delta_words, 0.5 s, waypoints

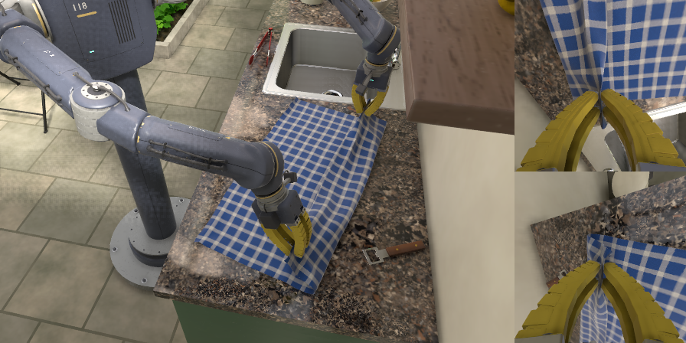R 90 766 478, 38 89 -25, -80 46 39, 1. L 332 767 971, 1 100 -1, -90 1 44, 1. Camera 837, 0 73 68, 100 0 0

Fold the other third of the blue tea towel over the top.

R left 34 down 21 away 16 tipaway 5 tipleft 8 close 1 L left 31 down 21 away 15 tipleft 1 close 1
